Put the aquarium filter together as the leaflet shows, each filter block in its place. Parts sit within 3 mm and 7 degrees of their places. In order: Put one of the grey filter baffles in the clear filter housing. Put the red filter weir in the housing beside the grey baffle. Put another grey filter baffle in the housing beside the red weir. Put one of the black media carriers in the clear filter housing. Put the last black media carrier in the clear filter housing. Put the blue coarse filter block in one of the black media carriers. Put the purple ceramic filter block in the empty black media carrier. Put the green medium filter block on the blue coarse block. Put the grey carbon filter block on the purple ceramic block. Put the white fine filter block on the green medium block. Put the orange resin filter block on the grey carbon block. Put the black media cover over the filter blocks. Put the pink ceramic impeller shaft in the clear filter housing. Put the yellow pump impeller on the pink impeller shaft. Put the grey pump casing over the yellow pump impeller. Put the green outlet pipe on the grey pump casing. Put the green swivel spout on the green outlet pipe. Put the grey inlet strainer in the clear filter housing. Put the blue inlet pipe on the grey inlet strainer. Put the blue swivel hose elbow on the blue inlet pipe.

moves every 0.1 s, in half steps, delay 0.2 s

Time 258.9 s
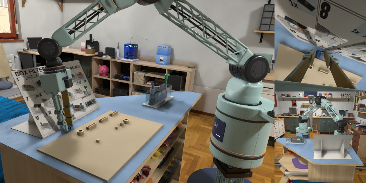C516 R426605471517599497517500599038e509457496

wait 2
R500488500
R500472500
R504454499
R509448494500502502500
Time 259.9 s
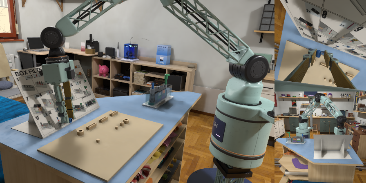C516 R431589468507600498521501598038e518443495

R551478458510512531500
R551484458512512530500
R549492456512514530500
R547494459511514528500
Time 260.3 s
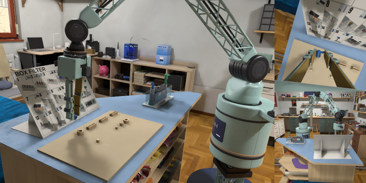C516 R440585461488599503529501596038e535425488

R542498464511512524500
R538500466510510522500
R535500469510510521500
R535498469512510520500
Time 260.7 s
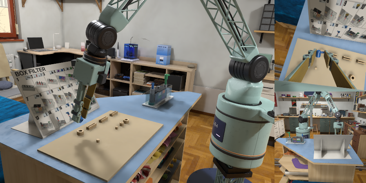C516 R449585453470595511537501593038e546418479

R533500471512510520500
R533502469512510520500
R536500467512512522500
R540500466515514524500
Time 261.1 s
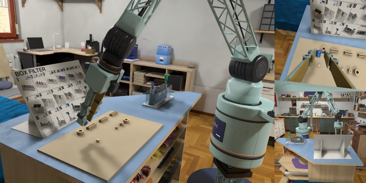C516 R456585447458588520543500590038e553417469

R542500462517514527500
R546500461518514529500
R547498459520514529500
R547500459520514529500
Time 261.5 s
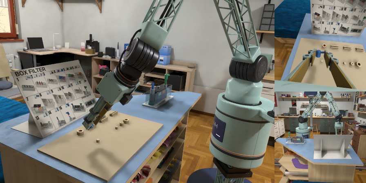C516 R466585438444576534552501585038e560420454

R547502459522516529500
R549502458522516529500
R551502458524516528500
R551502458524516528500
